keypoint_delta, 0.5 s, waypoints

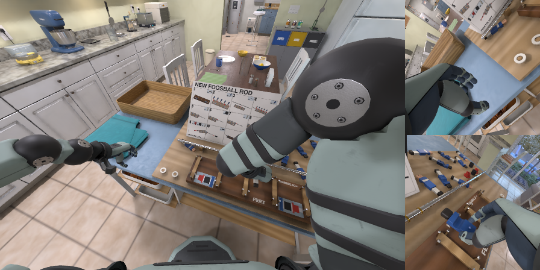R 211 488 248, 8 95 31, 97 -1 -23, 10, tips 13 23 104, 13 54 105, 5 38 53, -8 35 47. L -295 474 299, 0 100 -1, -33 -1 -95, 38, tips 12 -14 104, 18 -65 105, 3 -65 105, -10 -65 102. Base. Camera 1413, 0 73 68, 100 0 0

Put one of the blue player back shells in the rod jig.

R470511491513500496492501497t501515496i502486496m500500500r500500501 L500500500498501496501501505t500500500i500500500m500500500r500500500 B500500500
